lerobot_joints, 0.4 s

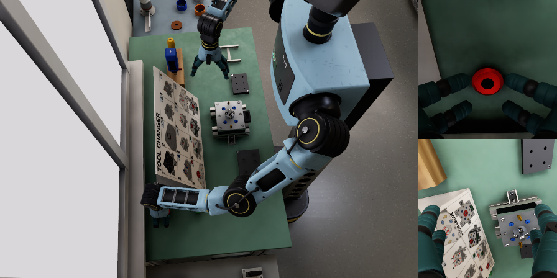R joints 10 75 -43 136 59 -72 -113, 301 -234 1030, 3 13 -99, -98 20 0, 112, tips 19 -66 131, 19 66 131, -19 66 131, -19 -66 131. L joints 38 20 -47 46 -137 69 104, 519 257 857, 0 0 -100, 3 100 0, 35, tips 19 25 110, 19 -25 110, -19 -25 110, -19 25 110. Torso joints 917. Base. Camera 340 538 2106, -1 -41 -91, -100 8 -2
{"right_j1.pos": 9.8, "right_j2.pos": 74.6, "right_j3.pos": -42.8, "right_j4.pos": 135.6, "right_j5.pos": 58.6, "right_j6.pos": -72.3, "right_j7.pos": -113.3, "right_grip.pos": 100, "right_thumb_x.pos": 18.7, "right_thumb_y.pos": -66.1, "right_thumb_z.pos": 131.3, "right_index_x.pos": 18.6, "right_index_y.pos": 66.0, "right_index_z.pos": 131.3, "right_middle_x.pos": -18.6, "right_middle_y.pos": 66.2, "right_middle_z.pos": 130.9, "right_ring_x.pos": -18.6, "right_ring_y.pos": -66.0, "right_ring_z.pos": 131.5, "left_j1.pos": 37.7, "left_j2.pos": 20.4, "left_j3.pos": -47.1, "left_j4.pos": 45.7, "left_j5.pos": -137.1, "left_j6.pos": 68.6, "left_j7.pos": 104.0, "left_grip.pos": 31, "left_thumb_x.pos": 18.6, "left_thumb_y.pos": 25.5, "left_thumb_z.pos": 110.2, "left_index_x.pos": 18.6, "left_index_y.pos": -25.3, "left_index_z.pos": 109.6, "left_middle_x.pos": -18.6, "left_middle_y.pos": -25.3, "left_middle_z.pos": 109.6, "left_ring_x.pos": -18.6, "left_ring_y.pos": 25.4, "left_ring_z.pos": 110.1, "t1.pos": 917.5, "forward.pos": 0.0, "left.pos": 0.0, "turn_left.pos": 0.0}

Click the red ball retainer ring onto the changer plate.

{"right_j1.pos": 9.8, "right_j2.pos": 74.6, "right_j3.pos": -42.8, "right_j4.pos": 135.6, "right_j5.pos": 58.6, "right_j6.pos": -72.3, "right_j7.pos": -113.3, "right_grip.pos": 100, "right_thumb_x.pos": 18.7, "right_thumb_y.pos": -66.5, "right_thumb_z.pos": 131.3, "right_index_x.pos": 18.6, "right_index_y.pos": 66.3, "right_index_z.pos": 131.2, "right_middle_x.pos": -18.6, "right_middle_y.pos": 65.7, "right_middle_z.pos": 131.4, "right_ring_x.pos": -18.6, "right_ring_y.pos": -66.3, "right_ring_z.pos": 131.4, "left_j1.pos": 38.5, "left_j2.pos": 18.2, "left_j3.pos": -47.3, "left_j4.pos": 40.4, "left_j5.pos": -137.0, "left_j6.pos": 65.8, "left_j7.pos": 102.2, "left_grip.pos": 31, "left_thumb_x.pos": 18.4, "left_thumb_y.pos": 26.1, "left_thumb_z.pos": 110.5, "left_index_x.pos": 18.6, "left_index_y.pos": -26.0, "left_index_z.pos": 109.5, "left_middle_x.pos": -18.6, "left_middle_y.pos": -26.1, "left_middle_z.pos": 109.5, "left_ring_x.pos": -18.6, "left_ring_y.pos": 25.4, "left_ring_z.pos": 110.0, "t1.pos": 917.5, "forward.pos": 0.0, "left.pos": 0.0, "turn_left.pos": 0.0}
